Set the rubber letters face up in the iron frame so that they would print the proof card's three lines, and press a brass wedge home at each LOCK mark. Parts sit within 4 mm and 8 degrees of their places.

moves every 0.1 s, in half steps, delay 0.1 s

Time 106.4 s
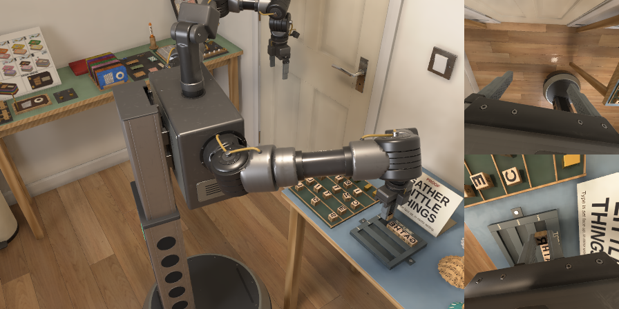C539 R611758484500600500585500553023e585658437 L537715649500600500536500407110e477639652

R500526500
R500524500
R498522500
R500516500
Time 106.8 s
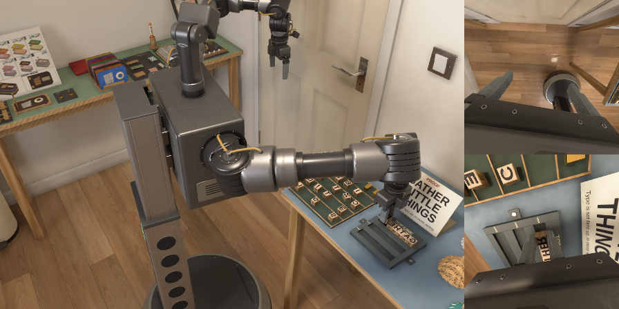C539 R611763484500600500585500553023e585661438 L537715649500600500536500407110e477639652

R502512498
R502508496
R502504496
hold
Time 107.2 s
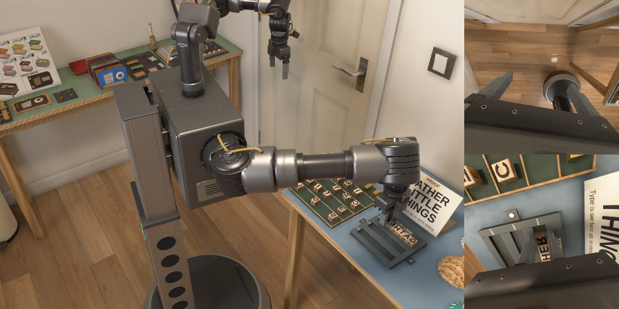C539 R611766484500600500585500553023e585663438 L537715649500600500536500407110e477639652

hold
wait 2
R500500500500500500515
R500500500500500500508
hold
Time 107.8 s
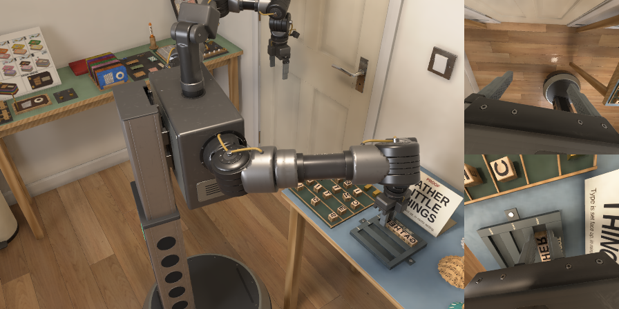C539 R611766483500600500585500553023e585663438 L537715649500600500536500407110e477639652

hold
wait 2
R498498500
R500494500
R500482500
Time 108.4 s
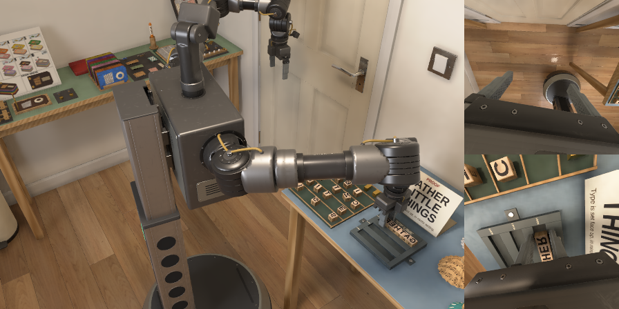C539 R611765483500600500585500553031e585662438 L537715649500600500536500407110e477639652

R498464500
R489456509
R474458525
R452472545
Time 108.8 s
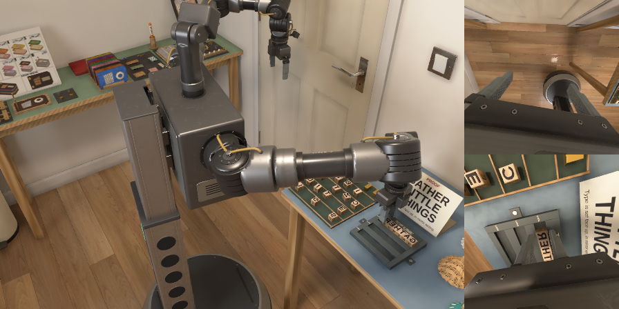C539 R610758485500600500585500553031e585657438 L537715649500600500536500407110e477639652

R432484565
R419496577
R412500583
R412502583e498498579
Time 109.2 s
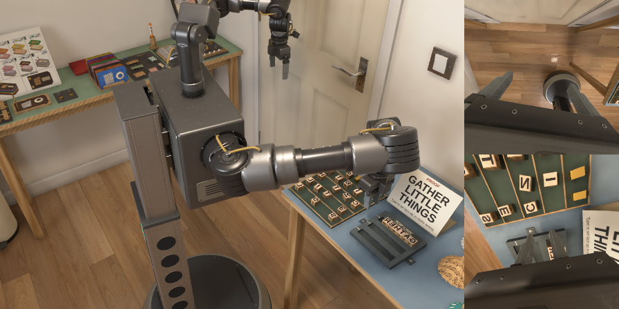C539 R596756498500600500585500553031e585656448 L537715649500600500536500407110e477639652

R412500583
R412500583
R412500583
R412500581
